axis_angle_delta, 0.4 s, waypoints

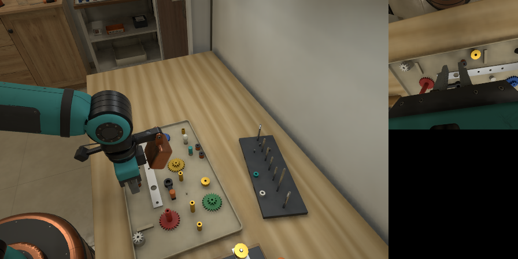R 565 28 853, 0 0 -100, -19 98 0, 24. Camera 673 -363 1381, 10 72 -69, 98 -18 -4

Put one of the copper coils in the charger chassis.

position: 0.2 2.2 0.0; rotation: 0.00 0.00 -1.00 19.6
